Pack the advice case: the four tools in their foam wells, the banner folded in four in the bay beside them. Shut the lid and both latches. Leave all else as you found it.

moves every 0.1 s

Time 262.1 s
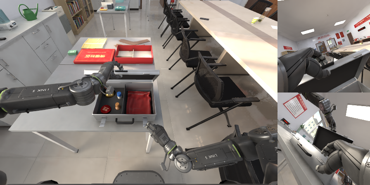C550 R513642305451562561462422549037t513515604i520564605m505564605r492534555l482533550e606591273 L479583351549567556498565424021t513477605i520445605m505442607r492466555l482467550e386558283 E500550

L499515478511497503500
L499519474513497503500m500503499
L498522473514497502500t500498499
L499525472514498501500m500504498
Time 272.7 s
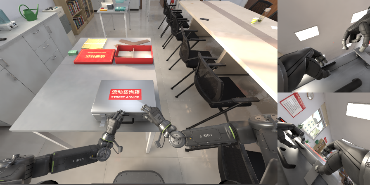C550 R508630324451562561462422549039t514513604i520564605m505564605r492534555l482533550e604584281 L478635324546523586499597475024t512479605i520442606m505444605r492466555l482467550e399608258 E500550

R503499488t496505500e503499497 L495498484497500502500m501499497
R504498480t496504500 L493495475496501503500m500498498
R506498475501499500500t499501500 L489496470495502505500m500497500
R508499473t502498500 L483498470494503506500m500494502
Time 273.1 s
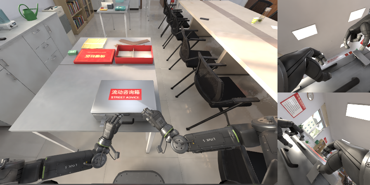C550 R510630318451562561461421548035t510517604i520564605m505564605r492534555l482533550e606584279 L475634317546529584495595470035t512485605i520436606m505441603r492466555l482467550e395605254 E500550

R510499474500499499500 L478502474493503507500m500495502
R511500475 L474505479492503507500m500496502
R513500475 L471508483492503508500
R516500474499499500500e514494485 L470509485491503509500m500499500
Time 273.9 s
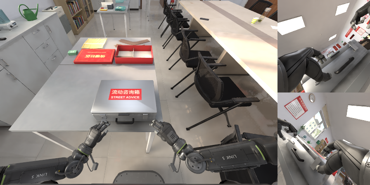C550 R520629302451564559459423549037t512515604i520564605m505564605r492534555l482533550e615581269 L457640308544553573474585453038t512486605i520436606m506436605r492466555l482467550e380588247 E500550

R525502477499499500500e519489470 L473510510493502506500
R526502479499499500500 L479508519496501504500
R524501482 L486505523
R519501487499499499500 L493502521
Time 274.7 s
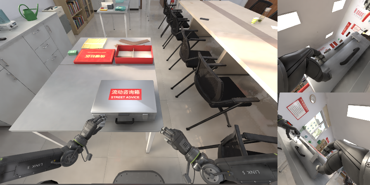C550 R530630294450565558458424549037t512515604i520564605m505564605r492534555l482533550e622575257 L450641316542559569469581450039t513487605i520436606m506436605r492466555l482467550e378583249 E500550

L501485501
L501483502t500498500
L501483504t500497500
L500484506
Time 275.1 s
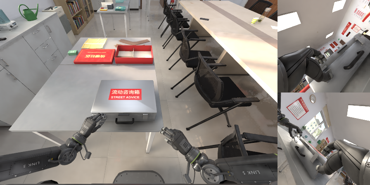C550 R530630294450565558458424549037t512515604i520564605m505564605r492534555l482533550e622575257 L451636317542559569469581450038t513487605i520436606m506436605r492466555l482467550e377580249 E500550

L500486508
L500487509t500498499
L500490507
hold
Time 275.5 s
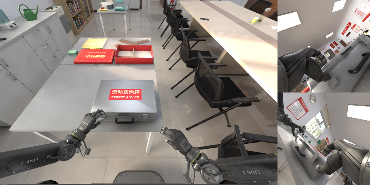C550 R530630294450565558458424549037t512515604i520564605m505564605r492534555l482533550e622575257 L451632320542559569469581450037t513485604i520436606m506436605r492466555l482467550e376578249 E500550

Lt500498500
hold
L500499500
hold
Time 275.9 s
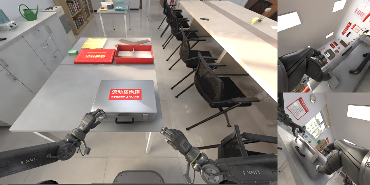C550 R530630294450565558458424549037t512515604i520564605m505564605r492534555l482533550e622575257 L451632321542559569470581450036t513484604i520436606m506436605r492466555l482467550e376578249 E500550

hold
Lt500500501
L501499500
L501497502
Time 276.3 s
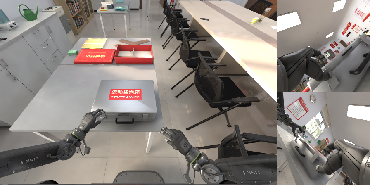C550 R530630294450565558458424549037t512515604i520564605m505564605r492534555l482533550e622575257 L451632321542559569470581450037t513485605i520436606m506436605r492466555l482467550e376578249 E500550

L501495504
L500495505
L500495505t499500499
L500496505
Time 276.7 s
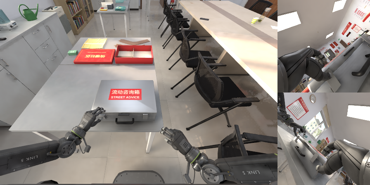C550 R530630294450565558458424549037t512515604i520564605m505564605r492534555l482533550e622575257 L451631322542559569469581450037t512485605i520436606m506436605r492466555l482467550e376578249 E500550

L500496505t500500499
L500497504
L500498504
L500498503
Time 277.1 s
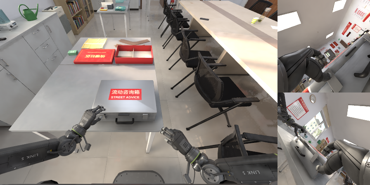C550 R530630294450565558458424549037t512515604i520564605m505564605r492534555l482533550e622575257 L451630324542559569470581450037t513485604i520436606m506436605r492466555l482467550e376577250 E500550

L500498503
L500498503
L500498503
L500499503
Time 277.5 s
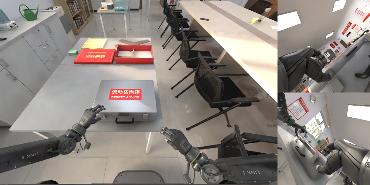C550 R530630294450565558458424549037t512515604i520564605m505564605r492534555l482533550e622575257 L451629325542559569470581450039t514487604i520436606m506436605r492466555l482467550e376577250 E500550

L500499503
Lt498497500
hold
Lt497496500
Lt496495500
hold
Lt496494500
R501500500t500494500i500506500m500506500 L499500499t495501500i500494499m500494500
Rt500488500i500511500m500512500 L497500493t495508500i500488499m500488500
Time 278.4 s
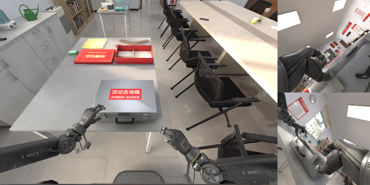C550 R530630294450565558458424549039t512514604i520565605m505565605r492534555l482533550e622575257 L450629325542559569470581449041t514488605i520434606m506435605r492466555l482467550e376577251 E500550

R502500499t500484500i500516500m500516500 L494499485t494516500i500484500m500484500
R503500497t500483500i500517500m500517500 L490497477t497522497i500483500m500482500
R503501495t500485499m500514500 L487497470500500500500t502516497i500488499m500486500
R504501493i500506499e501501492 L486497467t504508499i500493499
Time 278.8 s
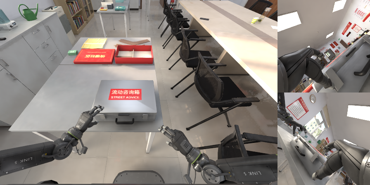C550 R531630293450565558458424549080t512493604i520586605m505586606r492534555l482533550e623575256 L448629319542559569470581450081t509508603i520413605m506414605r492466555l482467550e374574247 E500550

R504501494i500503499e502501491 L485499467499500501500
R504501495 L485499468
R504501496 L483500468499500501500
R504501496 L482500467
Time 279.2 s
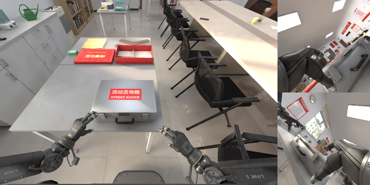C550 R532631292450565558458424549081t512489603i520588605m505589605r492534555l482533550e623575254 L443628309541560569469580449081t513511603i520411604m506411605r492466555l482467550e372567243 E500550

R504502495 L481501468499501500500
R504502495 L481501468498501500500
R504501495 L483501472
R504500496 L486500478499500501500
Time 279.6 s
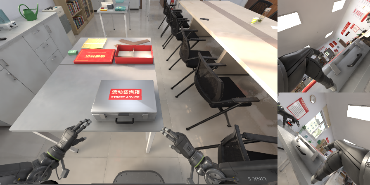C550 R533631291450565558458424549081t512489603i520588605m505589605r492534555l482533550e624574253 L437629300541561568468579448081t513511603i520411604m506411605r492466555l482467550e371561240 E500550

L491499485
hold
L498499496
hold
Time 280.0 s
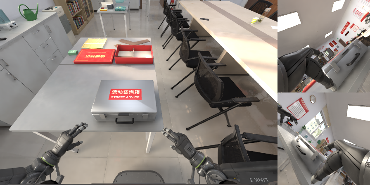C550 R534631290450565558458424549081t512489603i520588605m505589605r492534555l482533550e624574252 L434629296541562567468579447081t513511603i520411604m506411605r492466555l482467550e370559239 E500550

hold
L500500499
hold
hold
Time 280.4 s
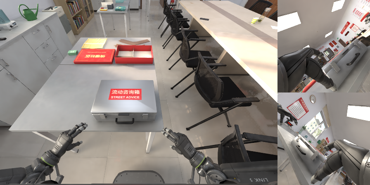C550 R534631290450565558458424549081t512489603i520588605m505589605r492534555l482533550e624574252 L434629296541562567468579447081t513511603i520411604m506411605r492466555l482467550e370559239 E500550

hold
hold
hold
hold
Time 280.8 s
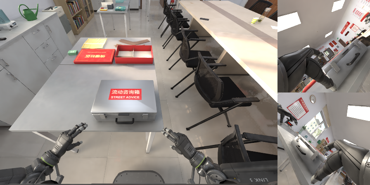C550 R534631290450565558458424549081t512489603i520588605m505589605r492534555l482533550e624574252 L434629296541562567468579447081t513511603i520411604m506411605r492466555l482467550e370559239 E500550

done
